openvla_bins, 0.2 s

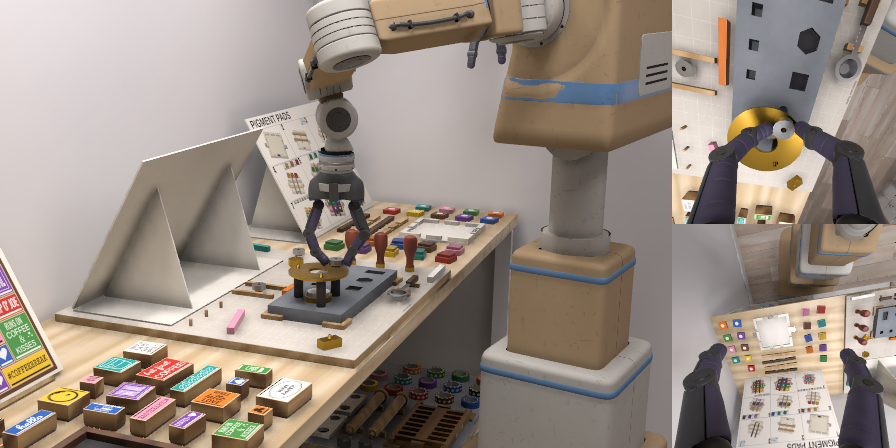R 316 -344 2044, -1 97 23, -56 19 -81, 126, tips 0 -74 146, 0 74 147. L 0 55 1639, 0 97 23, 99 4 -14, 22, tips 0 19 146, 0 -20 147. Base. Camera 540, 1 -97 -23

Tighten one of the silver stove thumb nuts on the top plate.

128 128 128 128 128 128 255 128 128 128 128 128 128 128 128 128 128 128 128 11 128 123 126 128 137 124 128 128 128
